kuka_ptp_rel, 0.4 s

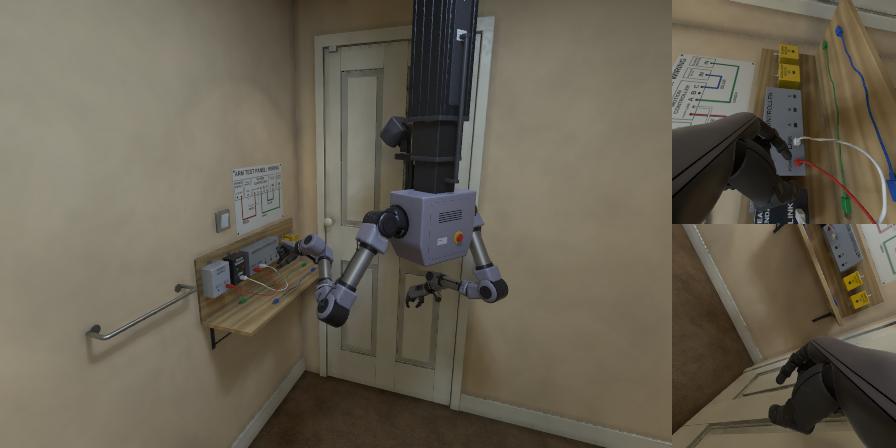R joints -35 1 121 28 -43 -70, 300 -230 677, 38 -18 -90, 63 77 11, 15, tips 14 25 124, 22 67 126, 5 43 74, -11 40 66, -27 38 59. L joints -9 37 135 -7 -69 -5, 459 442 996, 38 65 -66, -92 32 -22, 16, tips 15 -25 124, 22 -68 126, 5 -43 74, -11 -40 66, -27 -38 59. Torso joints 566. Base. Camera -917 1021 1532, 82 -52 -24, -54 -84 0

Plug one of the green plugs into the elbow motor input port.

R: PTP_REL {A1 0.03, A2 -0.14, A3 -0.02, A4 -0.03, A5 -0.04, A6 -0.09}
R: GRIP(15.3)
L: PTP_REL {A1 -0.07, A2 0.26, A3 -0.03, A4 0.05, A5 0.06, A6 0.22}
SET_base({forward 7.3, left -39.4, turn_left -9.68})
